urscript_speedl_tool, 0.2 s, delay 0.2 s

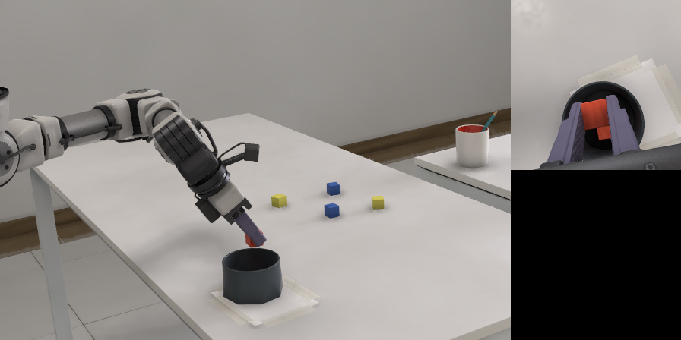R -38 532 1297, 49 85 19, 36 1 -93, 23. Camera 638, -2 30 95, 100 7 0

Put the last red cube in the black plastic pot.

speedl(in_tool([-0.040, 0.000, 0.075, -0.05, -0.05, 0.02]), a=5)
rq_move(255)
